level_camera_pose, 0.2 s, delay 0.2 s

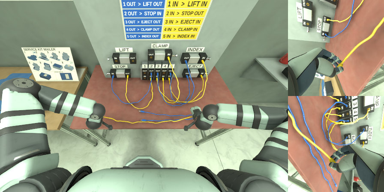R 330 620 288, 45 89 7, -9 -4 100, 8, tips 12 29 104, 20 49 105, 6 49 105, -8 37 47. L -287 618 287, -44 90 5, -7 2 -100, 7, tips 12 -27 104, 20 -46 105, 4 -46 105, -8 -36 47. Base. Head 0 54. Camera 1548, 0 81 58, 100 0 0
R583655322545589507491496600008t500500500i500500500m500500500r500500500 L428654322456590505493502400007t500500500i500500500m500500500r500500500 B500500500 E500500

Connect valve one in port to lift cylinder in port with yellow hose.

R567643324550585514472500596000t503521492i498489496m499491496 L433642325453587516468500405000t503479492i498512495m500509495
